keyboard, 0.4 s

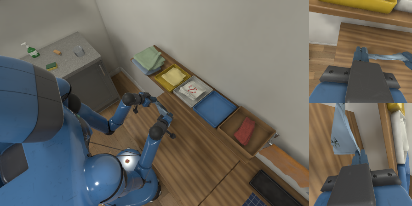R 25 868 455, 36 58 73, 57 -76 32, 6. L -76 858 576, 60 69 41, 57 0 -82, 4. Base. Camera 1138, -7 84 54, 100 9 0

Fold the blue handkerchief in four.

R> d1 r4 s2 k2 l2 x3 L> f4 w1 j1 x3
